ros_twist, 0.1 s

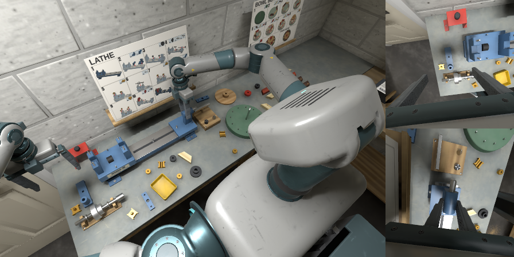R 591 -120 145, -19 -1 -98, -98 -1 19, 35. L 534 456 248, 0 0 -100, 1 -100 0, 128. Base. Camera 48 221 926, 47 -33 -82, -56 -83 1

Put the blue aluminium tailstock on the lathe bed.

right_twist: {linear: {x: 0.000, y: 0.000, z: 0.000}, angular: {x: 0.00, y: 0.00, z: 0.00}}
right_gripper: {position: 0.061}
left_twist: {linear: {x: 0.000, y: 0.000, z: 0.000}, angular: {x: 0.00, y: 0.00, z: 0.00}}
left_gripper: {position: 0.128}
cmd_vel: {linear: {x: 0.000, y: 0.000}, angular: {z: 0.00}}
